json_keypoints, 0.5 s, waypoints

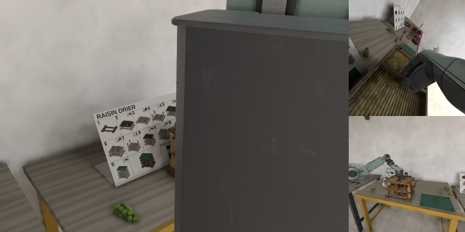R 687 394 229, 2 -1 -100, 93 -36 3, 7, tips 19 42 149, 31 68 150, 8 68 150, -13 52 67. Base. Camera -414 -34 782, 80 44 -41, 49 -87 1
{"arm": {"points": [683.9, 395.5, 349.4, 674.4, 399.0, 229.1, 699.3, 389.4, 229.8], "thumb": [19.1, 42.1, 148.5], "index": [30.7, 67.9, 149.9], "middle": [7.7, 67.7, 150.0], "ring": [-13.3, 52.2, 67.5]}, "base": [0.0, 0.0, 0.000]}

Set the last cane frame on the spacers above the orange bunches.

{"arm": {"points": [682.9, 395.4, 336.0, 676.5, 397.7, 215.8, 695.2, 390.4, 216.3], "thumb": [19.1, 58.1, 143.5], "index": [28.9, 60.2, 147.3], "middle": [7.5, 59.1, 145.9], "ring": [-13.3, 52.3, 67.5]}, "base": [-0.1, 0.0, 0.000]}
